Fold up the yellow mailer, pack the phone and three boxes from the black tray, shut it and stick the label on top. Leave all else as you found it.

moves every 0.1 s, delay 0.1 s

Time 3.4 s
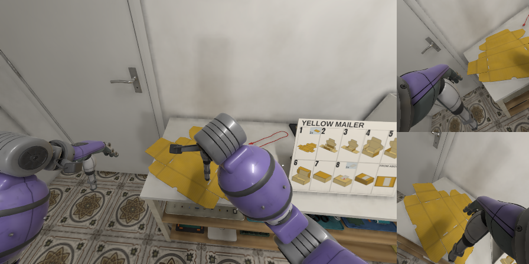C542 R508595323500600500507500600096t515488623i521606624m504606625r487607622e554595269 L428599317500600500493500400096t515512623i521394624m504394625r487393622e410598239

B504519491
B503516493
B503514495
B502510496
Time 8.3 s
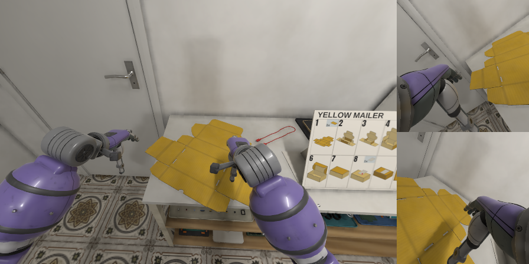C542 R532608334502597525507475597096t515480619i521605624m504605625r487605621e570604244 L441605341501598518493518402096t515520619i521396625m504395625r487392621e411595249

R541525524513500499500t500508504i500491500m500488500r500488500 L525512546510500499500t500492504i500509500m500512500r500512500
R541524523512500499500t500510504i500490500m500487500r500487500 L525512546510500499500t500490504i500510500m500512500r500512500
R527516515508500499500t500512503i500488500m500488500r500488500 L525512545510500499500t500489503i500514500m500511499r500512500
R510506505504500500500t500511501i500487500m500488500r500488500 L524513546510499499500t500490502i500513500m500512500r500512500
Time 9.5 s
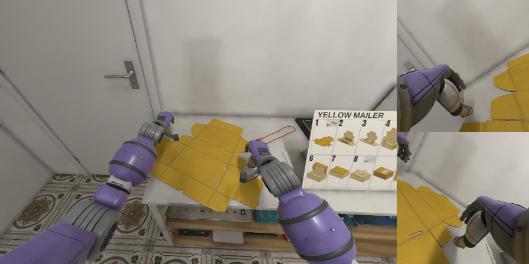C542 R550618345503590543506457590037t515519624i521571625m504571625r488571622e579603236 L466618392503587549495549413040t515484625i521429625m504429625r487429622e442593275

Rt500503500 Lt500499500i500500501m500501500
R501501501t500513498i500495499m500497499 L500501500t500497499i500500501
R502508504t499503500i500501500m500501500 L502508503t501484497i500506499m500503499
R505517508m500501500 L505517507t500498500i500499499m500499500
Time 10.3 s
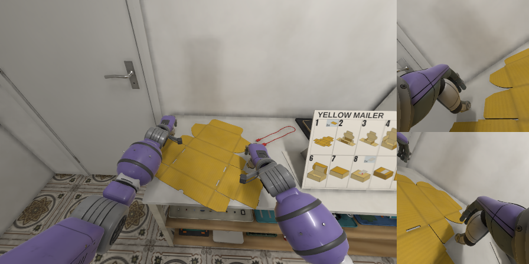C542 R552628350503591542506458590033t515523624i521571625m504571625r488571622e577603237 L469628396503587550495550414032t515477624i521430625m504429625r487428622e449591279

R500515500 L501515500
R500515499 L500513499
R496510498 L500509496
R493506495e497502497 L500505491
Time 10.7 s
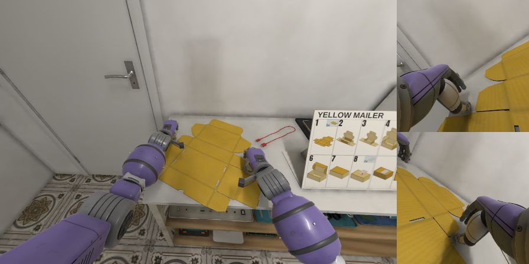C542 R552634350503590543506457590030t515526623i521571625m504571625r488571622e575604237 L470633396503586550495550414031t515476624i521430626m504429625r487428622e451590280

R494505494t501495501 L498504483
R498504492t502493502 L495503476t500505501
R501503492t502491502 L494503473t500507501
R503503492t501489503 L493502473t499508502
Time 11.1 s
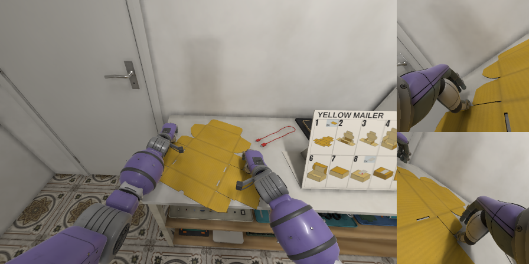C542 R551634347503590543506457590026t515530623i521571625m504571625r488571622e575605234 L469634388503586550495550414028t516472623i521430626m504429625r487428622e447598270

R504504493t500488502 L494502474t499509502
R504504493t499487502 L493502474
R504504493t498485502 L494503474t499509501
R504504493t497484502 L494504473t499509501
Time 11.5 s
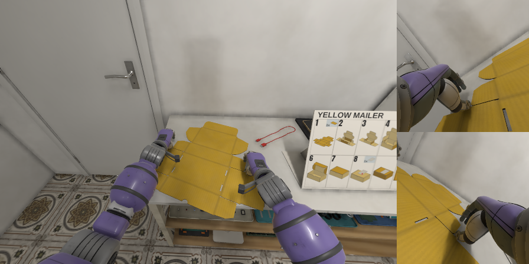C542 R552634345502590543506457590027t517529623i521571625m504571625r488571622e576605232 L466633378503586551495551414030t515474624i521430626m504429625r487428622e443603259

R503504493t497484502 L495504473t499510501
R503505493t496483502 L495504473e489508475
R503505492 L496504473t499511501e489507475
R503506492t496483501 L496505471
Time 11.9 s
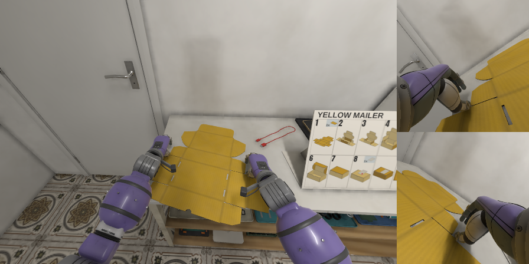C542 R553633343502590543506456590030t517526624i521571625m504571625r488571622e578605229 L465633367503586551495551414031t515475624i521430626m504429625r487428622e438606249

R502506492t496483501 L496505470t499511501
R502506492t496482501 L497505470t499512501
R502506492t496482501 L497505470
R502506492 L498505471
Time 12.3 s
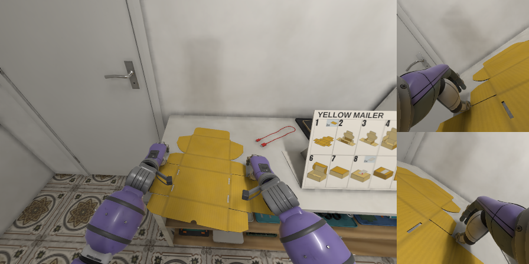C542 R554633340502590543506457590031t515525624i521571625m504571625r488571622e579605227 L463633355504586551495551414031t515475624i521430626m504429625r487428622e436608237

R501506492t497482501 L498505471t500512501
R500506491 L498505472t500513501
R500506493t498482500 L499505481
hold
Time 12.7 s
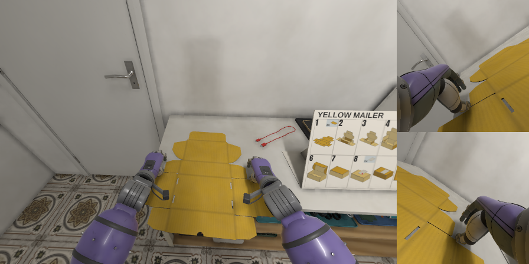C542 R554633337502590543506457590032t514524624i521571625m504571625r488571622e579605224 L462633343503586551495551414031t515476624i521430626m504429625r487428622e435609227

Rt499482500 Lt500513501
Lt500514501
hold
Rt500484501
L500505498
R500496500 L500495501499500500500
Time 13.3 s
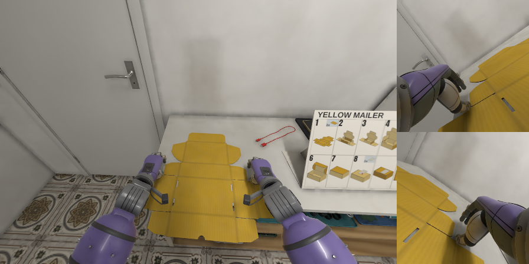C542 R554633337503590543506457590034t514522624i521571625m504571625r488571622e579605224 L462633343503586551495551414032t515476624i521430626m504429625r487428622e435609227

R499483502t500484501 L501482504498499499500t500514501
R493477494503500499500t501489501 L499477507495496496500t500510500
R485480480506499500500t501508500 L497481508491493493500t500494500
R487489480505499500500t501514499 L497490505492494494500t500489499
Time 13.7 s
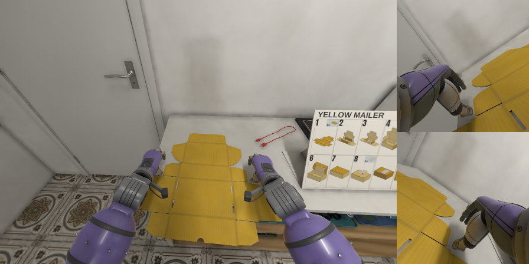C542 R552626335503589545506455589049t514507625i521571625m504571625r488571622e578605221 L462626344505589546500546411045t515490625i521430626m504429625r487428622e435609232

R495496492t501514499 L499496501t500489499
R499500500
Rt500504500e504498502
hold
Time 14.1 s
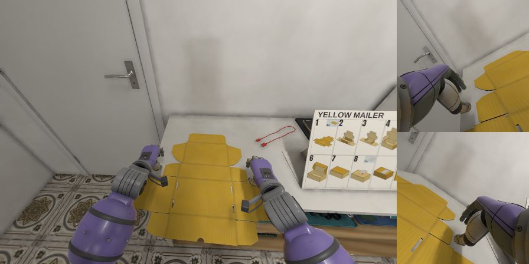C542 R549624331503588548505452588034t515522624i521571625m504571625r488571622e578605219 L462625345507591541506541409034t515478624i521430626m504429625r487428622e435609234

hold
hold
hold
Re505498502
Re518492507
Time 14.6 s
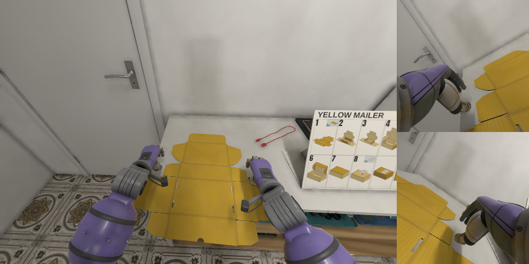C542 R549624331503588548505452588033t515523625i521571625m504571625r488571622e580604220 L462625345507591541505541409034t515478624i521430626m504429625r487428622e435609234

Re528486513
R500500500e532482516
Re530480517
Re527479518
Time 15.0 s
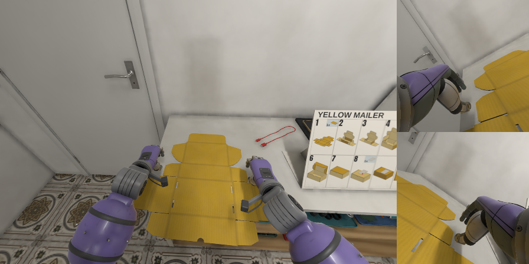C542 R549624331503588548505452587033t515523625i521571625m504571625r488571622e592598226 L462625345507591541505541409034t515478624i521430626m504429625r487428622e435609234

Re526478520
Rt500499500i500501500r500501500e523478520 Lt500501500i500498500m500499500r500499500
R493498488502499500500t500494500i500506500m500506500r500506500e514487507 L499499502496497496500t500506500i500493500m500493500r500493500
R480494471506498500500t500490500i500510500m500510500r500510500e502501487 L496497504490492491500t500508500i500491500m500491500r500492500
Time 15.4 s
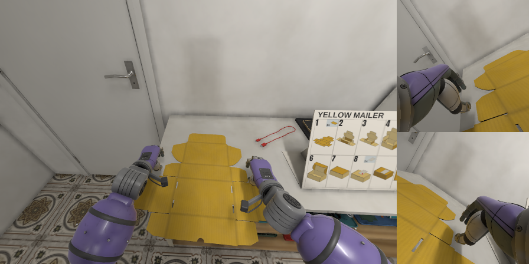C542 R549624331503587549505451587034t515522625i521571625m504571625r487572622e601590232 L462625345507591541506540409035t515478624i521429626m504429625r487428622e436609235

R471492459508498500500t500491500e493510474 L493496504485489489500r500493500e503497524
R471492458509499500500e490511470 L492495505484488488500e496493527
R472493458509499500500e488510469 L492495506485487488500e500494527
R470493456510498499500e487511468 L493496507485487488500e504494528
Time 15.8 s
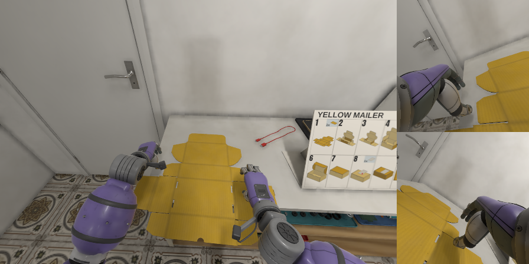C542 R538621314502581559503441581053t515513625i521580625m504581625r487581622e597594220 L459623347518596523527518405050t515486624i521421626m504420625r487420622e437607245

R469492456510498499500e485510469 L493496506484488488500e498491528
R469493457510498500500e483509470 L493495506484488488500e498490528
R467498463509498500500e479510475 L493496506485488488500
R462504468509498500500e474513480 L493497505485488488500
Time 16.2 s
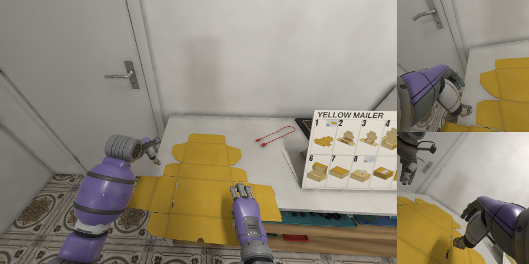C542 R526618298500573569501431573053t515513625i521581625m504581625r487581622e593597211 L457622348531595508543494410051t515486624i521420626m504420625r487420622e437604254

R459509475509497500500e470514487 L493497505485489488500e501488524
R455514476509497500500e467514491 L493498506484488488500e494486524
R454515477509497500500e467514498 L492497506484487488500e496486523
R455513477508497500500e471514511 L492497505485488488500
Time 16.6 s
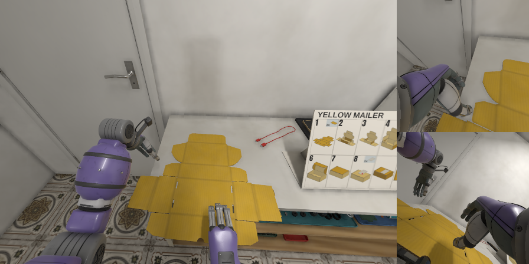C542 R506621285498561579498421561053t515513625i521581625m504581625r487581622e576604204 L454620350550586492555461426051t515486624i521420626m504420625r487420622e437598267

R461516480508497500500e474512516 L493497505485488488500
R468521485508498501500e474510512 L493498505485488488500
R477527492507499501500 L493498505485488488500
R487531499505499500500 L493498504485488488500
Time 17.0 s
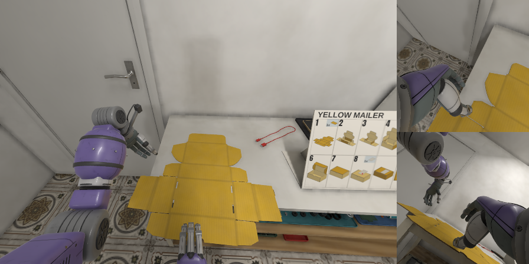C542 R490629277495551586497414551053t515513625i521581625m504581625r487581622e565608209 L452618352568572485557436448051t515486624i521420626m504420625r487420622e438592276

R495526507503499500500 L493498504485488489500e492482517
R499517515 L493499504485488488500e489481516
R501508520500500500500 L492499504485488488500e493481516
R502504522 L492499504485488488500e496482516
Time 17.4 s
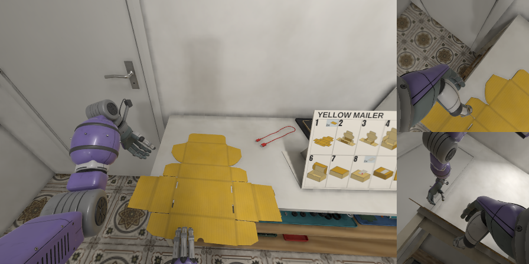C542 R488638282494547588497411546053t515513625i521581625m504581625r487581622e560610214 L449617354582555484550417475051t515486624i521420626m504420625r487420622e435584283

R502501517 L495499503489491491500
R501500508
hold
R500500500 L500499500500500501500
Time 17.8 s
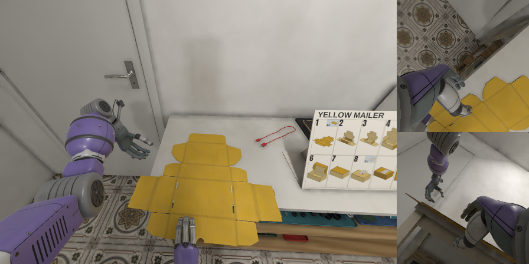C542 R489638287494547588497412547053t515513625i521581625m504581625r487581622e560610216 L448616355589543486543410491051t515486624i521420626m504420625r487420622e435581286

hold
Rt500502500i500499500m500499500r500499500
Rt500507500i500495500m500495500r500495500
Rt500506500
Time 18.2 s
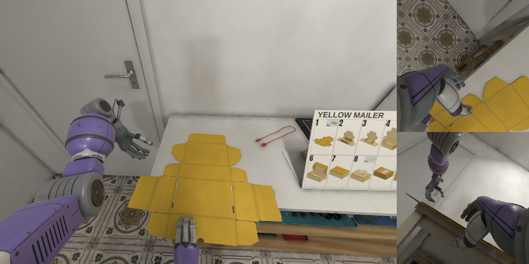C542 R489639287494547588497412547049t515515625i521579625m504579625r488580622e560610216 L448616355589544486543410491051t515486624i521420626m504420625r487420622e435580286

Rt500505500i500495500m500495500r500495500
Rt500504500i500496500m500495500r500495500
Rt500504500i500496500m500495500r500495500
Rt500504500i500496500m500495500r500495500
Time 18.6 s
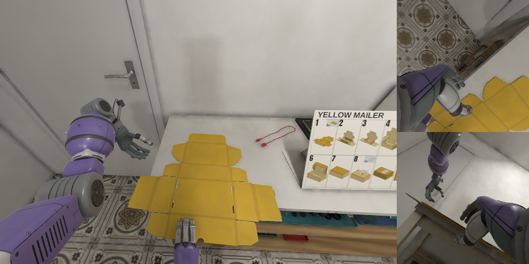C542 R489638287494547588497412547037t515521625i521573625m504573625r488573622e560610216 L448616355589544486543410491051t515486624i521420626m504420625r487420622e435580286

Rt500505500i500496500m500495500r500495500
Rt500505500i500496500m500495500r500495500
Rt500505500i500496500m500495500r500495500
Rt500505500i500496500m500495500r500495500
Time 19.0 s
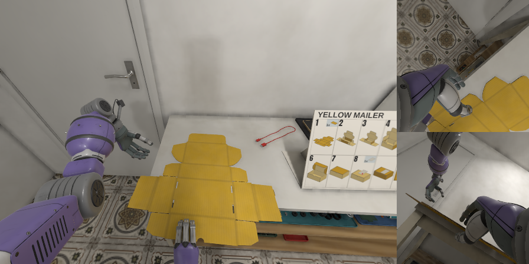C542 R489638287494547588497412547026t515526625i521568625m504566625r488567622e560610216 L448616355589544486543410491051t515486624i521420626m504420625r487420622e435581286

Rt500505500i500496500m500495500r500495500
Rt500505500i500496500m500495500r500495500
Rt500505500i500496500m500495500r500495500
Rt500505500i500496500m500495500r500495500
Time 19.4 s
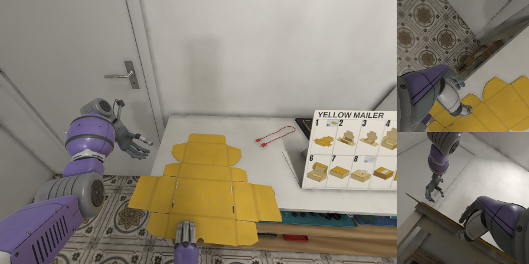C542 R489638287494547588497412547014t515532625i521563625m504560625r488561622e560610216 L448616355589544486543410491051t515486624i521420626m504420625r487420622e435581286

Rt500505500i500496500m500495500r500495500
Rt500506500i500496500m500495500r500495500
Rt500500499i500496500m500499499r500495500
Ri500495500r500495500
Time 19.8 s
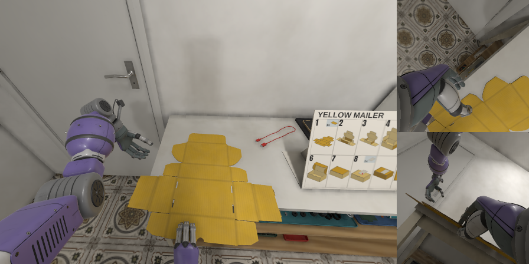C542 R489638287494547588497412546007t515536625i521559625m504558626r487556622e560610216 L448616355589544486543410491051t515486624i521420626m504420625r487420622e435580286

Ri500495500r500500499
hold
Rt501518494i500492496m500495498r501497499
Rt504533485i499484492m501491496r501496498
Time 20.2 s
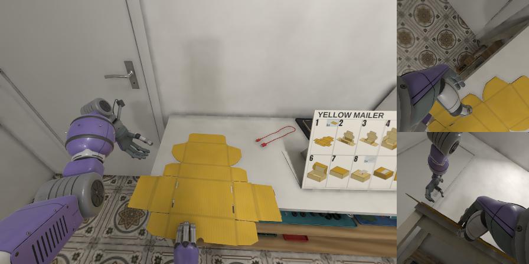C542 R489638287494547588497411546007t515534624i521556626m504557625r487555621e560610216 L448616355589544486543410491051t515486624i521420626m504420625r487420622e435580286

Rt505540477i498477487m501488494r501494498
Rt505535480m501487494r501493497
Ri498477488
Rt504533481m500487493
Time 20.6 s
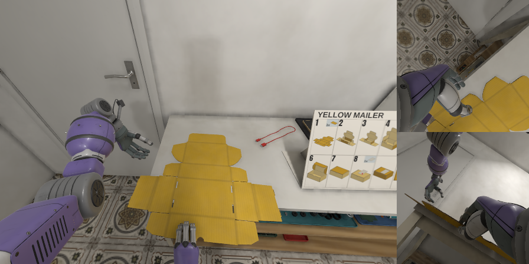C542 R489638287494546589497411545000t516541622i522555625m505556625r488554621e560610216 L448616355589544486543410491051t515486624i521420626m504420625r487420622e435581286

hold
R500501500 L499500500498499499500
R501493500 L497500502493494494500
R501485500499500500500 L495499503489491491500
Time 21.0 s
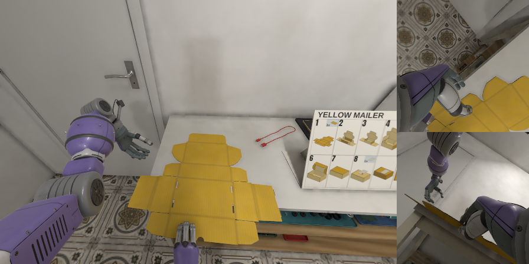C542 R489637287494546589497411546000t515541622i521555625m504555624r488553621e561610216 L448616355591540488540408497051t515486624i521420626m504420625r487420622e434579287

R501478501501500500500 L497499501492494494500
R501474503503500501500 L499500500
R500471505505501501500
R499470507507501501500
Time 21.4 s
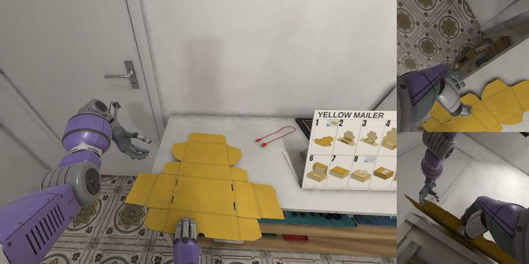C542 R489628288494543590497410543000t516542622i520555625m504554624r488552621e563609216 L447616356593534490535406506051t515486624i521420626m504420625r487420622e433575289

R500470507507500501500
R501470507507500501500
R501469506507500500500
R500468507508500500500t504531482i499476487r500495497
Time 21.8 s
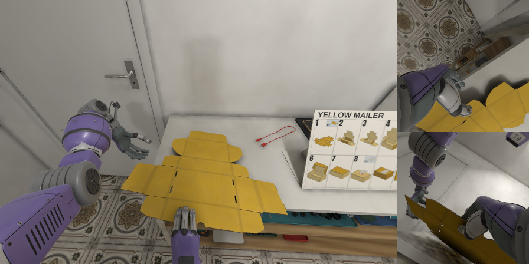C542 R489612292494532594498405532000t516543622i520555625m504554624r488552621e565609218 L447616356593534490535407505051t515486624i521420626m504420625r487420622e433575289

R500470506507500501500
R501472505507500501500
R501482503
hold
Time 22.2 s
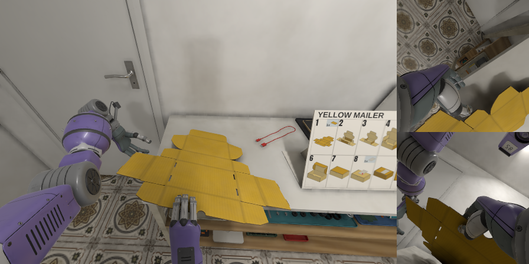C542 R489601294493524597498403524000t516543621i520556625m504553624r488550620e566609220 L447616356593534490535407505051t515486624i521420626m504420625r487420622e433575289

Rt503529484
hold
L505499501t500497500i500503500m500503500r500503500
L522495503500502502500t500494500m500501500
L537492504501504505500t501484498i500508499m500504499e518504502
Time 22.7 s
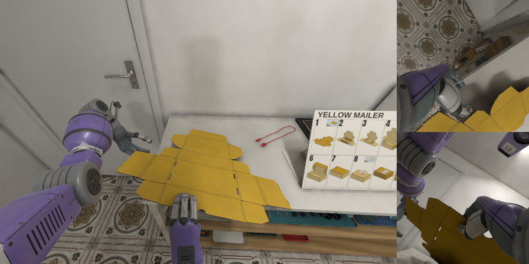C542 R489601294493524597498403524000t516543621i520556625m504553624r488550620e566609220 L451615356593535489536407505046t515483624i521422626m504422625r487422622e436576290

L539496502501503504500t500496500i500503500m500501500e514507498
R500500500 L535502498500502502500t500504500i500499500e508510495
L530505495m500500501e504511493
L529506494e503511492
